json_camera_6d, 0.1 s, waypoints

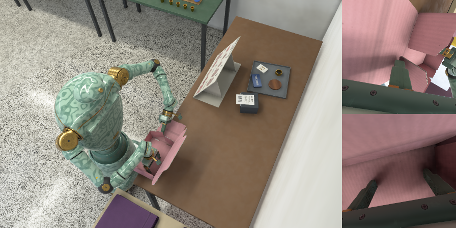R -103 308 1815, 20 57 80, -49 76 -42, 100. L -56 124 1914, -26 95 16, -29 8 -95, 0. Base. Camera 1715, -7 -52 -85
{"right": {"position": [-0.103, 0.308, 1.815], "rotation": [0.850, 0.305, -0.430, -0.488, 0.764, -0.422], "gripper": 0.100}, "left": {"position": [-0.056, 0.124, 1.914], "rotation": [0.922, 0.290, -0.255, -0.290, 0.083, -0.953], "gripper": 0.000}, "base": [0.000, 0.000, 0.000]}

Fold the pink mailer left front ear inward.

{"right": {"position": [-0.103, 0.313, 1.823], "rotation": [0.853, 0.310, -0.420, -0.485, 0.767, -0.420], "gripper": 0.100}, "left": {"position": [-0.092, 0.175, 1.880], "rotation": [0.894, 0.345, -0.286, -0.347, 0.131, -0.929], "gripper": 0.000}, "base": [0.000, 0.000, 0.000]}
